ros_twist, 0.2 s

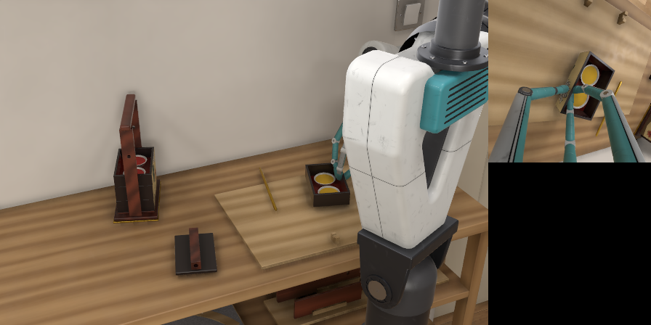R 418 -414 46, 2 38 -93, 66 69 29, 0, tips 0 -8 198, 3 4 200, -4 3 199. Base. Camera -393 725 878, 61 -61 -50, -71 -70 -1

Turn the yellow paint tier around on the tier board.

twist: {linear: {x: 0.001, y: 0.003, z: -0.009}, angular: {x: 0.00, y: 0.00, z: 0.00}}
gripper: {position: 0.043}
thumb: {thumb_x: 0.000, thumb_y: 0.000, thumb_z: 0.000}
index: {index_x: 0.000, index_y: 0.000, index_z: 0.000}
middle: {middle_x: 0.000, middle_y: 0.000, middle_z: 0.000}
cmd_vel: {linear: {x: 0.000, y: 0.000}, angular: {z: 0.00}}
